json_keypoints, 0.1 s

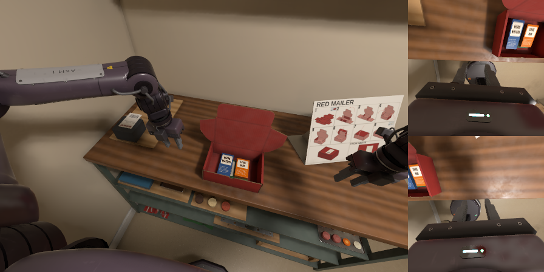R 489 -339 1065, 8 13 -99, 2 -99 -13, 41. L 473 235 1067, 9 -13 -99, -1 -99 13, 40. Base. Head 16 47. Camera 132 21 1532, 65 19 -73, 27 -96 0
{"right": {"points": [478.5, -354.1, 1183.9, 488.1, -308.5, 1069.2, 489.1, -368.7, 1061.5]}, "left": {"points": [462.6, 250.7, 1185.3, 473.0, 205.4, 1070.7, 473.7, 265.3, 1063.0]}, "base": [0.0, 0.0, 0.000], "head": [0.278, 0.820]}

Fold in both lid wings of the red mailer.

{"right": {"points": [511.9, -338.5, 1194.0, 509.5, -284.0, 1082.9, 530.6, -339.8, 1071.7]}, "left": {"points": [498.2, 259.5, 1194.7, 497.2, 204.8, 1083.6, 517.7, 260.6, 1072.4]}, "head": [0.276, 0.821]}
